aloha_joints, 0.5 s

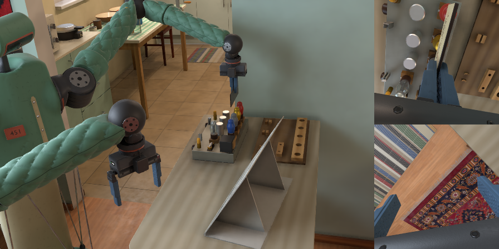R joints 89 17 -70 88 -92 110 -110, 797 68 330, 0 0 -100, 0 100 0, 110. L joints 49 128 -67 109 109 -72 -72, 307 870 231, 0 1 -100, 82 57 1, 3. Torso joints 582. Base. Camera 1647 -378 972, -73 53 -44, 62 78 -8
[0.854, 2.233, -1.165, 1.903, 1.904, -1.254, -1.256, 0.03, 1.552, 0.299, -1.217, 1.538, -1.605, 1.915, -1.912, 1.00, 0.582, 0.000, 0.000, 0.000]

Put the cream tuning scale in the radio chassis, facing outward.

[0.881, 2.347, -1.286, 2.194, 1.830, -1.112, -1.113, 0.00, 1.552, 0.297, -1.218, 1.535, -1.606, 1.914, -1.913, 1.00, 0.582, 0.000, 0.000, 0.000]
